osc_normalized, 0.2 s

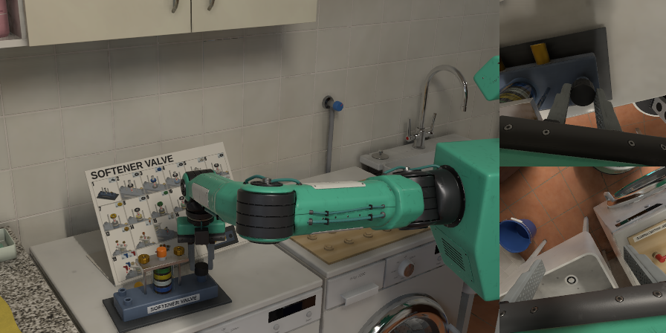R 460 -332 216, 0 0 -100, 0 100 0, 110. L 287 667 88, 1 -1 -100, -13 -99 0, 32. Base. Camera -1029 911 869, 90 -25 -37, -26 -97 2

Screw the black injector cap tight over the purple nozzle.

[0.000, 0.000, 0.000, 0.000, 0.000, 0.000, -1.00, -0.006, 0.002, 0.000, 0.000, 0.002, 0.005, 0.14, 0.000, 0.000, 0.000]
